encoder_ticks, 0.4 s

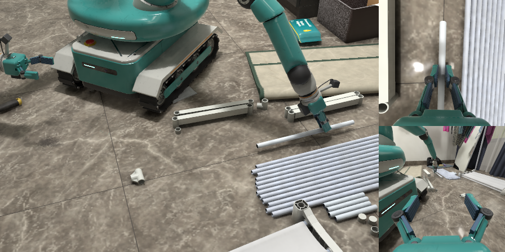R joints 17 78 74 49 84 23, 468 -44 263, -29 96 -7, 95 29 8, 96. L joints 82 74 53 -61 18 -69, 104 809 44, -18 43 -89, 70 69 19, 15. Torso joints 4. Camera 1306 990 984, -67 -40 -63, -48 88 -5
2246,2940,2893,2603,3004,2315,96,2977,2885,2651,1353,2258,1261,15,4

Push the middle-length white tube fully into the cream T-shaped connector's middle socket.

2246,2940,2893,2603,3004,2315,96,2921,2714,2965,957,2261,1687,0,4
